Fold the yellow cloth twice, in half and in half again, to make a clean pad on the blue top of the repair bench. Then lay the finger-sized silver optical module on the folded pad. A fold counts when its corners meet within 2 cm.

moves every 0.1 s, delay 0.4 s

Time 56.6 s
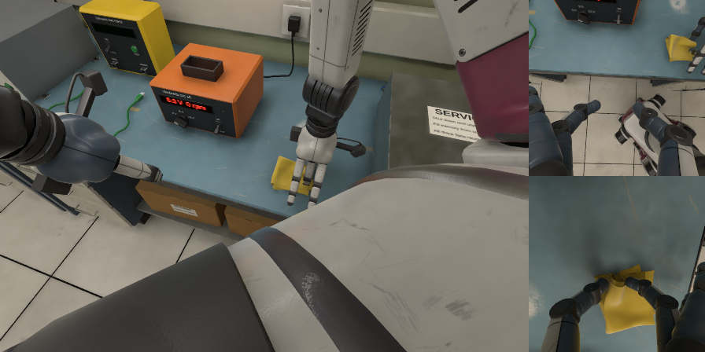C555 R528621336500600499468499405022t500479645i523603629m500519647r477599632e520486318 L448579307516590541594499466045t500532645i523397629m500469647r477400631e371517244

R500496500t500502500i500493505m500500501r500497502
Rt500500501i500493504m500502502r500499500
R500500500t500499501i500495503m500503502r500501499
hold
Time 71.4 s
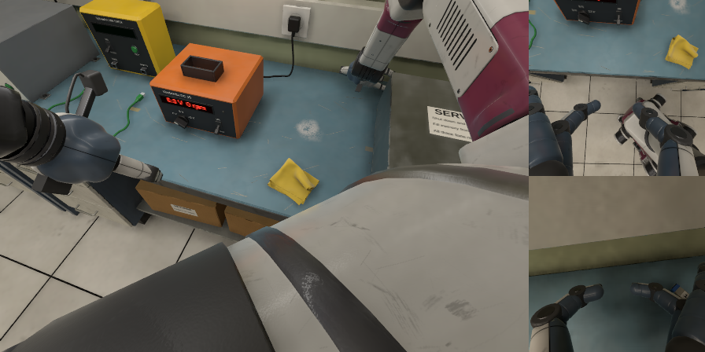C555 R582619435527561575593503464032t500474629i523603629m500524630r477602630e556521342 L448579307516590541594499466045t500532645i523397629m500469647r477400631e371517244

hold
Rr500502497
R499501500r500503496
R497502500r500503496
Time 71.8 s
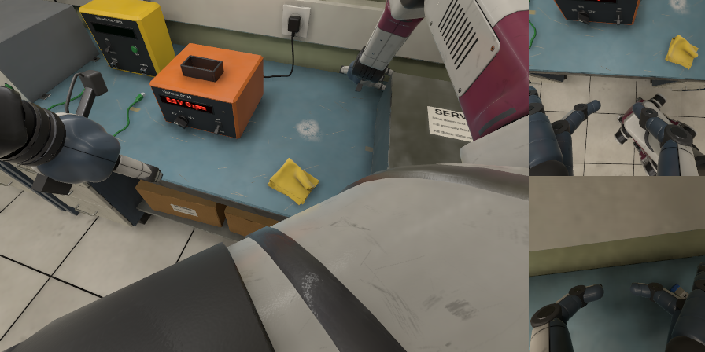C555 R582619435527561575593503464032t500474629i523603629m500524630r477602630e556521342 L448579307516590541594499466045t500532645i523397629m500469647r477400631e371517244

R495501500r500503496
R492501499r500503496
R488501498r500503496
R484501497r500503495
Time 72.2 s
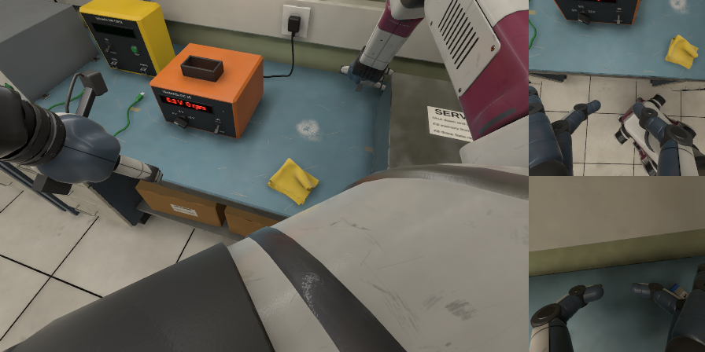C555 R582619435527560575593503464032t500474629i523603629m500524630r477601630e556521342 L448579307516590541594499466045t500532645i523397629m500469647r477400631e371517244

R481501497r500503495
R479501497r500501497
R477501497r500502496
R477501497r500502495
